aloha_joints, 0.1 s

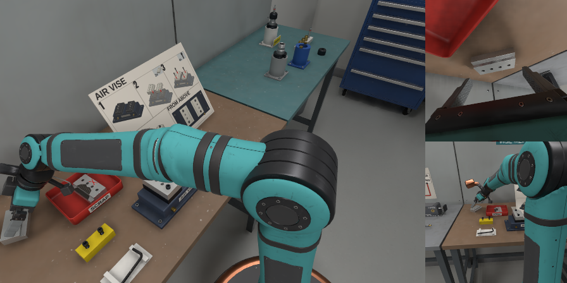R joints 1 3 106 38 46 -64, 778 82 919, 48 43 -77, -67 74 0, 110. Camera 165 256 1525, 25 -69 -68, -94 -34 0
[0.023, 0.052, 1.855, 0.662, 0.802, -1.124, 1.00]

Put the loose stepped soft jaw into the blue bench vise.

[0.012, 0.077, 1.882, 0.691, 0.754, -1.159, 1.00]
